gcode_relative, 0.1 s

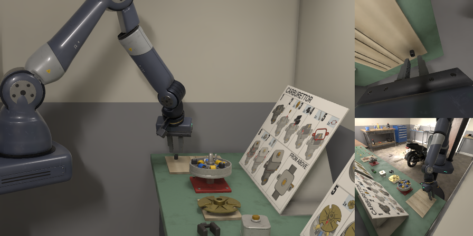R 545 -55 865, 34 32 -88, -70 72 -1, 22. Camera -357 -1246 1276, 59 78 -20, 80 -60 2

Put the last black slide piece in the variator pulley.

G91 G1 X-0.2 Y0.0 Z-4.9
